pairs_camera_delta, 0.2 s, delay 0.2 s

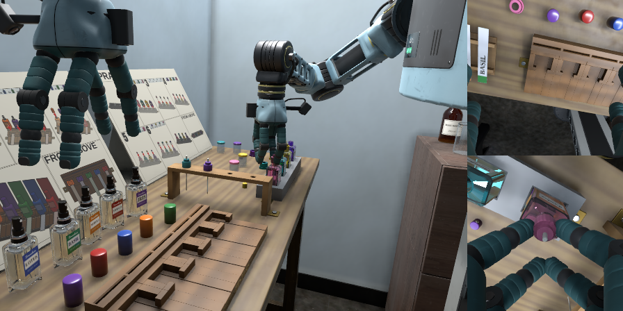R 77 4 785, -3 96 27, 16 27 -95, 13, tips 19 -15 131, 19 15 130, -19 5 130, -19 -5 130. L -149 -20 357, -4 96 27, 13 -26 96, 112, tips 19 66 131, 19 -66 131, -19 -66 131, -19 66 131. Base. Camera 301, 4 -96 -27

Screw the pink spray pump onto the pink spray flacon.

R: position x=+0 y=-1 z=+6 rotation rx=-0.6 ry=+17.3 rz=+4.7 grip=-13 thumb thumb_x=-1 thumb_y=+11 thumb_z=-4 index index_x=+0 index_y=-17 index_z=-7 middle middle_x=+0 middle_y=-15 middle_z=-8 ring ring_x=+0 ring_y=+15 ring_z=-8 | L: position x=+0 y=+0 z=+0 | base forward=+0 left=+0 turn_left=+0.0
